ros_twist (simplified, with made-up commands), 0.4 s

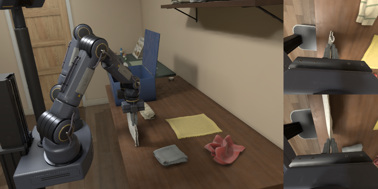R 405 45 135, -1 0 -100, 100 -1 -1, 5. L 406 257 135, -1 0 -100, 100 0 -1, 4. Base. Camera 231 -1137 711, 18 93 -33, 97 -21 -8

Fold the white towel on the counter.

right_twist: {linear: {x: 0.079, y: -0.001, z: -0.056}, angular: {x: 0.00, y: 0.18, z: 0.01}}
right_gripper: {position: 0.002}
left_twist: {linear: {x: 0.077, y: 0.002, z: -0.054}, angular: {x: 0.01, y: 0.18, z: 0.00}}
left_gripper: {position: 0.002}
cmd_vel: {linear: {x: 0.000, y: 0.000}, angular: {z: 0.000}}
